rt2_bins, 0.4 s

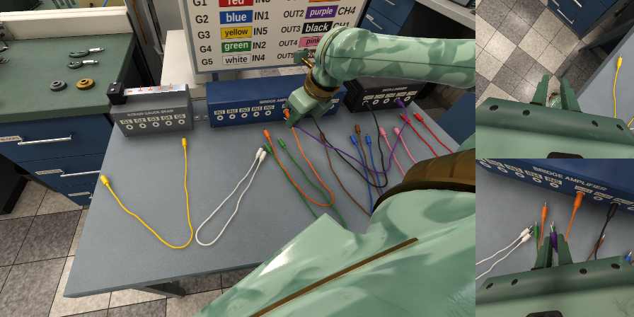R 387 -392 98, 28 2 -96, 5 -100 -1, 12. L 466 316 152, 33 0 -94, 1 -100 0, 23. Base. Head -35 53. Camera 139 -42 472, 49 -34 -80, -57 -82 0

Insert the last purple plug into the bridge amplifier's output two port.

0 129 88 122 128 119 68 255 128 128 128 128 128 128 202 128 128 128 128 128
